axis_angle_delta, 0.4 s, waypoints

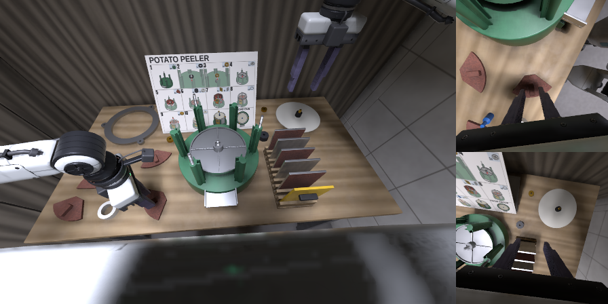R 555 -253 258, 0 0 -100, 2 -100 0, 62. L 299 241 52, 0 0 -100, -85 -53 0, 36. Base. Head -3 56. Camera 141 -4 529, 56 -3 -83, -5 -100 0

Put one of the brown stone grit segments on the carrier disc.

right position: 0.0 0.0 0.0
left position: 0.0 0.2 -3.2; rotation: -0.08 0.13 0.99 0.1
base: 0.0 0.0 0.0
head: 0.1 0.0
